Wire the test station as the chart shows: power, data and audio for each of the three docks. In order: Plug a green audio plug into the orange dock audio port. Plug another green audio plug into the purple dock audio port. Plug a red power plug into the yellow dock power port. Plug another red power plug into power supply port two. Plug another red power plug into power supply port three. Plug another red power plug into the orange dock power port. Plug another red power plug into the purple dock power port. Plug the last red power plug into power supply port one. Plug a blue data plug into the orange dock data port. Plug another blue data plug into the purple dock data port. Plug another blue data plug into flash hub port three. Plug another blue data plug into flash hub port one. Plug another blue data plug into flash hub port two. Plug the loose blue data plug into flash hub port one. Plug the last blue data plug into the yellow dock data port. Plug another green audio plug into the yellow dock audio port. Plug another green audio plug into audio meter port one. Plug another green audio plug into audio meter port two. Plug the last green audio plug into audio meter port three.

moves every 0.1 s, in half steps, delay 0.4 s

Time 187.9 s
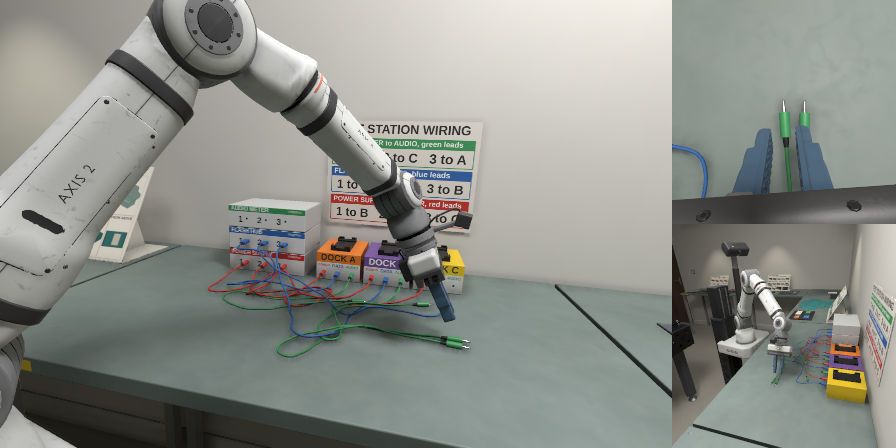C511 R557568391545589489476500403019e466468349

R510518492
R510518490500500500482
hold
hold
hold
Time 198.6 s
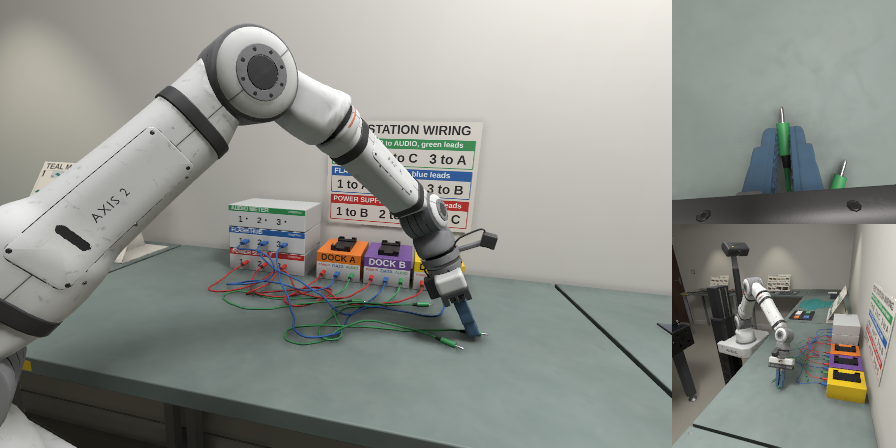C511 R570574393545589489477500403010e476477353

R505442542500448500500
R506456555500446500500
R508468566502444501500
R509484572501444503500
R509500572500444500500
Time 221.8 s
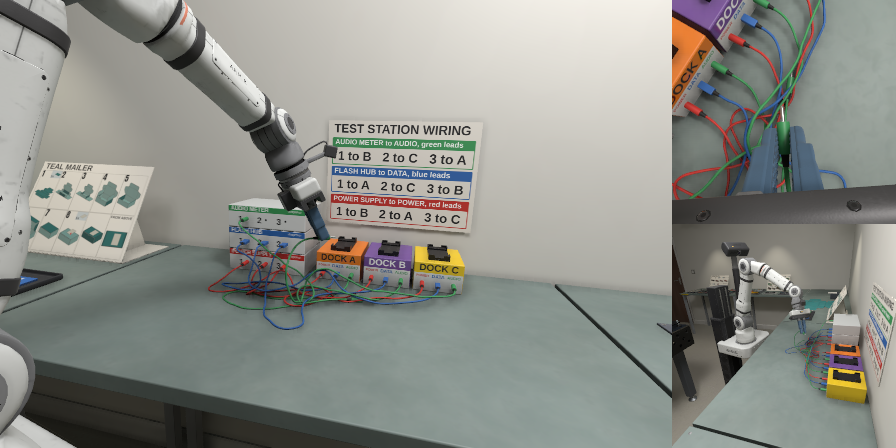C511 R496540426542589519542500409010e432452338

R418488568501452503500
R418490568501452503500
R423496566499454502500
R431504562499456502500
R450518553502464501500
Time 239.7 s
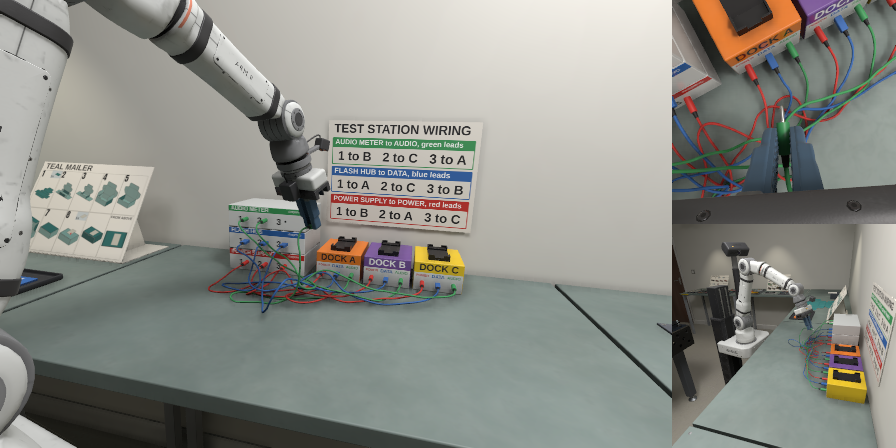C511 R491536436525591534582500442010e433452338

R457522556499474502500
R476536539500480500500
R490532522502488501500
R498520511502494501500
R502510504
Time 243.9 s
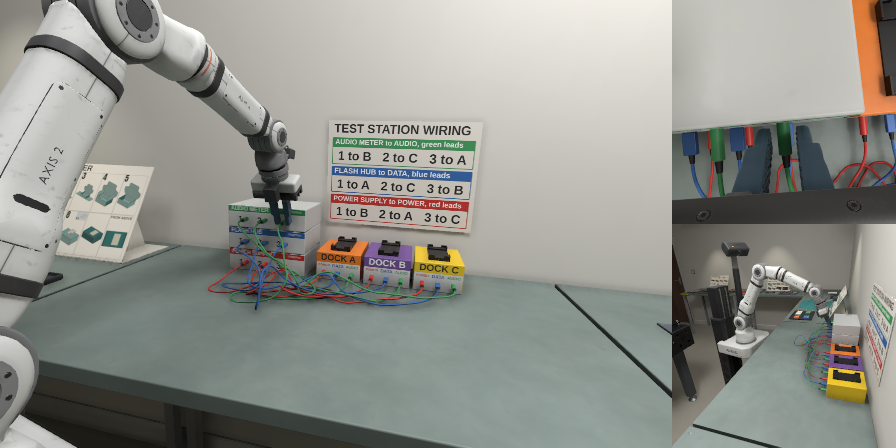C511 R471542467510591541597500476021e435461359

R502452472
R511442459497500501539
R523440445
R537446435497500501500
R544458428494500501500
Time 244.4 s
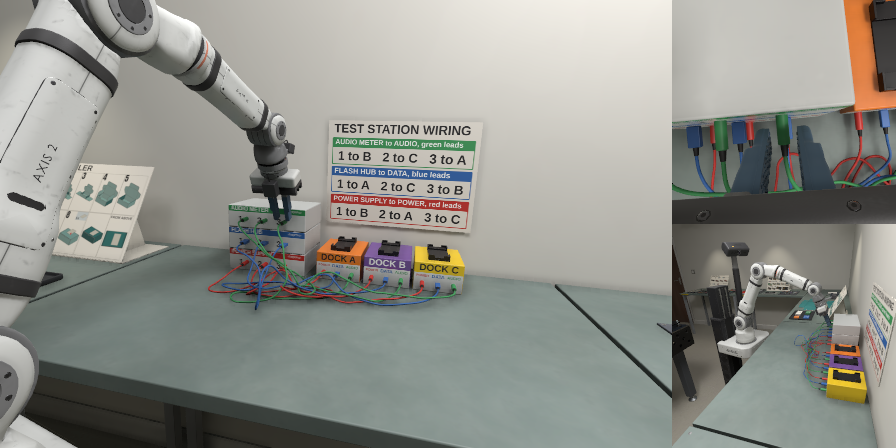C511 R471537464510591541597500476021e434459357

R549470427494500501500
R552476427494500501500
R551478426494500501500
R548480429494500501500
R543484437494500501500
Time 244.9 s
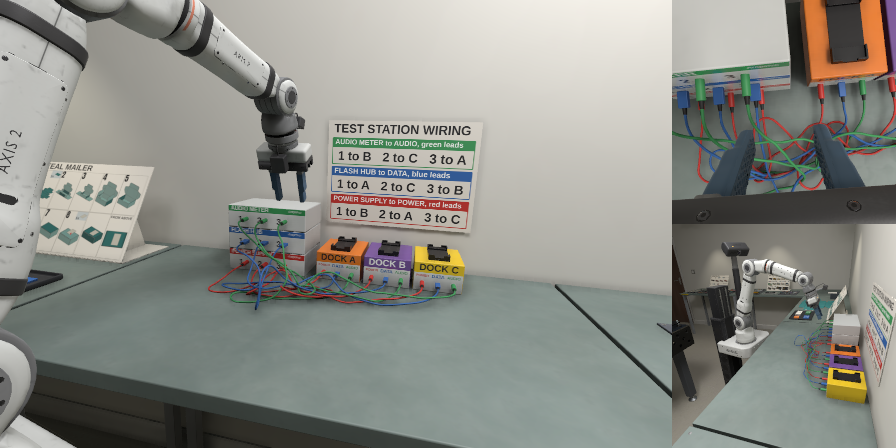C511 R480524448509592538597500476052e433454344

R535492449
R524504465497500501500
R511512483
R504510493
R501504498
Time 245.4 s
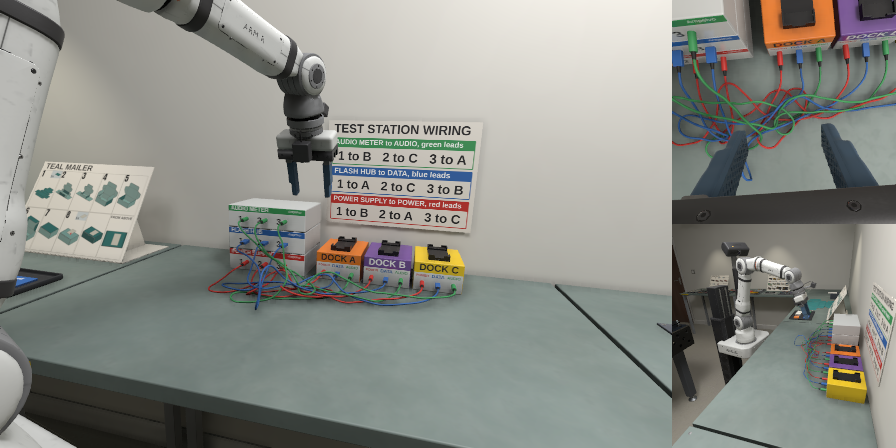C511 R493518429508594534597500476060e433451334

hold
hold
hold
hold
hold
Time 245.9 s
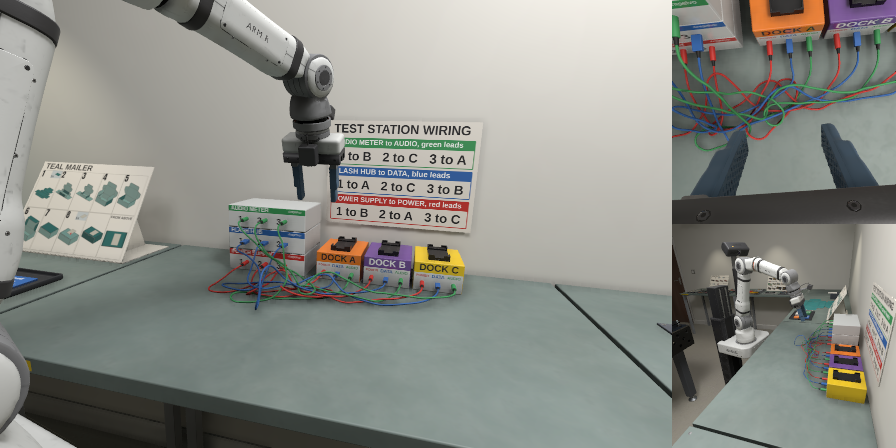C511 R495520425508594533597500476060e433451333

hold
hold
hold
hold
hold
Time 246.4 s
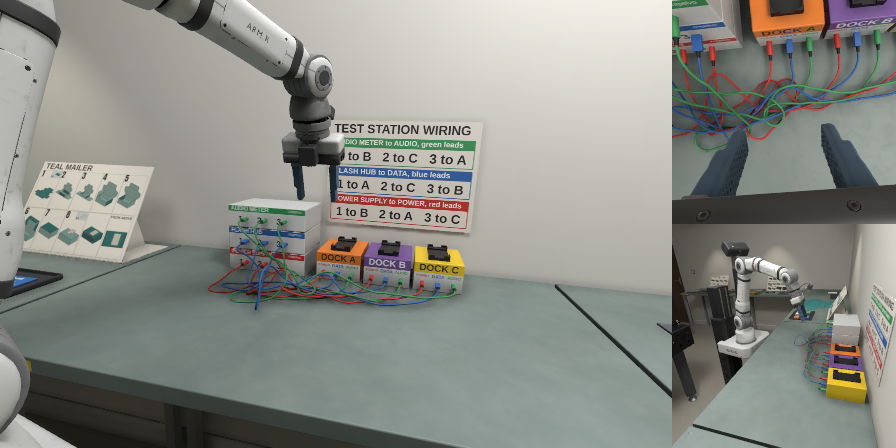C511 R495520425508594533597500476060e433451333

hold
hold
hold
hold
hold
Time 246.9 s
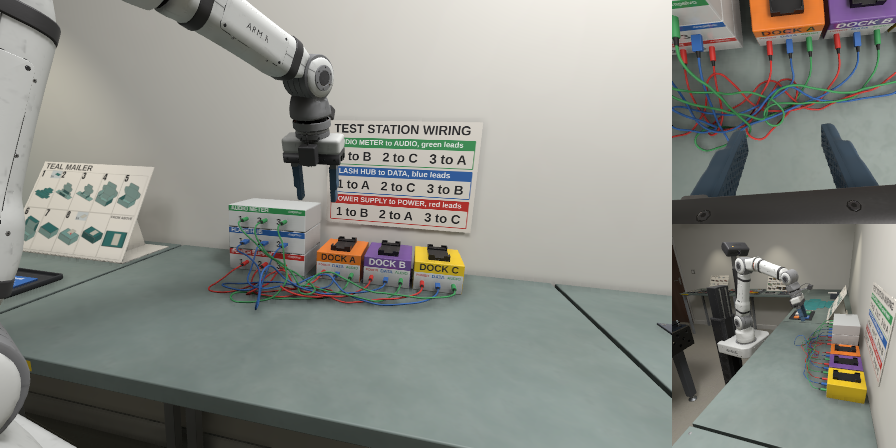C511 R495520425508594533597500476060e433451333

done
